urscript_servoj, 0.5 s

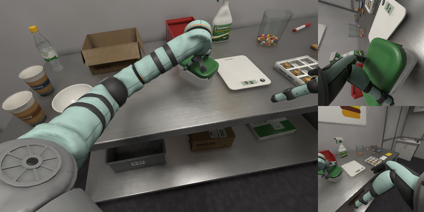R joints 102 50 -55 132 -159 117 -80, 427 2 263, 27 61 -75, 92 -40 0, 81, tips 13 -10 103, 18 89 104, 3 89 105. L joints 62 44 -30 84 54 -99 34, 667 303 87, 15 54 -83, -96 28 0, 81, tips 22 20 99, 20 -91 100, 4 -106 95. Torso joints 230. Camera 135 51 454, 51 45 -73, 59 -80 -8
servoj([1.7726, 0.8773, -0.9517, 2.3123, -2.7715, 2.0361, -1.3894]) # right
rq_move(0) # right
set_thumb([0.013, -0.010, 0.103]) # right
set_index([0.018, 0.089, 0.104]) # right
set_middle([0.003, 0.089, 0.105]) # right
servoj([1.0850, 0.7707, -0.5269, 1.4602, 0.9489, -1.7208, 0.5978]) # left
rq_move(0) # left
set_thumb([0.022, 0.020, 0.099]) # left
set_index([0.020, -0.091, 0.100]) # left
set_middle([0.004, -0.106, 0.095]) # left
set_torso([0.230])

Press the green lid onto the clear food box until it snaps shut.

servoj([1.0775, 0.7839, -0.4850, 1.4312, 1.0162, -1.6725, 0.5602]) # left
set_thumb([0.023, 0.012, 0.102]) # left
set_index([0.019, -0.084, 0.102]) # left
set_middle([0.004, -0.105, 0.094]) # left
